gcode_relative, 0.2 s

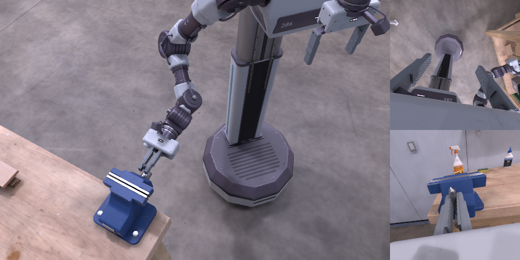R 328 -576 980, 71 -70 0, -70 -71 9, 9. L 307 -39 1281, 0 0 -100, 0 -100 0, 104. Camera 757 -498 1803, -54 12 -84, 28 96 -4

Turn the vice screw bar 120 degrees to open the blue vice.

T1 G91 G1 X5.1 Y5.4 Z-1.2 A-5.2 B5.0 C-0.5 S0.0
